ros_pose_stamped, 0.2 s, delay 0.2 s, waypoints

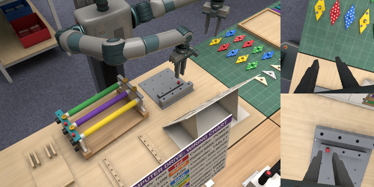R 492 221 956, 0 0 -100, 15 -99 0, 27. L 397 499 1059, 0 0 -100, 87 50 0, 45. Base. Camera 1224 -379 1902, -58 28 -76, 49 87 -6
right_pose: {position: {x: 0.4917, y: 0.2213, z: 0.9557}, orientation: {x: 0.997, y: 0.076, z: -0.001, w: 0.002}}
right_gripper: {position: 0.0275}
left_pose: {position: {x: 0.3972, y: 0.4987, z: 1.0595}, orientation: {x: -0.501, y: -0.865, z: 0.001, w: 0.001}}
left_gripper: {position: 0.0453}
base: {forward: 0.0000, left: 0.0000, turn_left: 0.000}

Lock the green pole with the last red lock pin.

right_pose: {position: {x: 0.4914, y: 0.2215, z: 0.9331}, orientation: {x: 0.997, y: 0.076, z: 0.000, w: 0.000}}
left_pose: {position: {x: 0.3972, y: 0.4983, z: 1.0596}, orientation: {x: -0.504, y: -0.864, z: 0.004, w: -0.004}}
base: {forward: 0.0000, left: 0.0002, turn_left: 0.000}
